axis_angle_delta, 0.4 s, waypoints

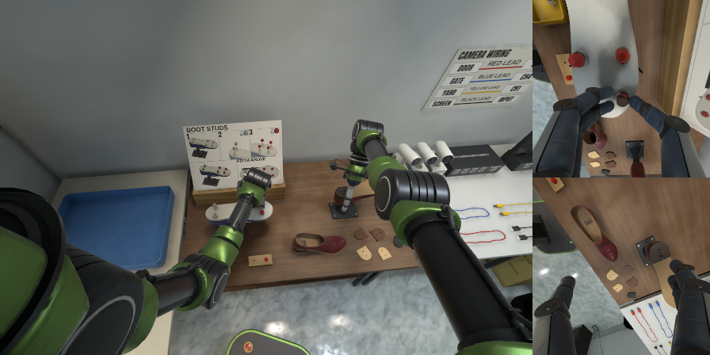R 673 -116 1089, 0 0 -100, 100 0 0, 126, tips 0 -75 146, 12 74 147, -12 74 147. L 621 197 965, -3 -1 -100, 98 20 -3, 19, tips 0 19 145, 12 -18 146, -12 -17 146. Base. Camera 108 22 1841, 58 17 -80, 28 -96 0

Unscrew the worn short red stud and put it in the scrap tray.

right position: 0.1 0.0 0.0; rotation: 0.23 -0.97 0.01 0.1
left position: 0.0 0.0 -0.1; rotation: -0.35 -0.05 -0.93 0.1; gripper: 1.4; thumb: 0.0 0.0 0.0; index: 0.0 0.6 0.0; middle: 0.0 0.6 0.0
base: 0.0 0.0 0.0
